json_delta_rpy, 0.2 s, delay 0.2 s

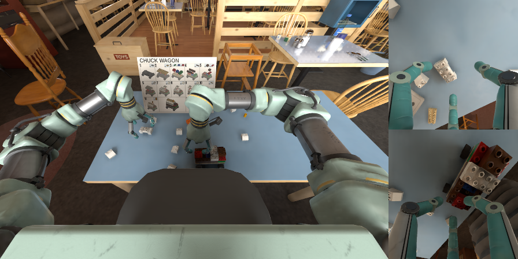R 380 -12 809, -6 3 -100, -100 -1 6, 46, tips 0 -31 146, 27 16 147, -27 15 146. L 509 266 784, 0 0 -100, -99 16 0, 92, tips 0 54 146, 46 -27 147, -47 -27 147. Base. Head 0 52. Camera 101 1 1286, 62 0 -79, 0 -100 0

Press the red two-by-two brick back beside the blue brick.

{"right": {"position": {"x": -6.5, "y": -2.3, "z": -0.1}, "rotation": {"roll": -0.8, "pitch": -1.3, "yaw": 0.6}, "grip": 0.09, "thumb": {"thumb_x": 0.0, "thumb_y": 3.8, "thumb_z": 0.1}, "index": {"index_x": -2.8, "index_y": -1.8, "index_z": -0.4}, "middle": {"middle_x": 2.5, "middle_y": -1.6, "middle_z": 0.1}}}
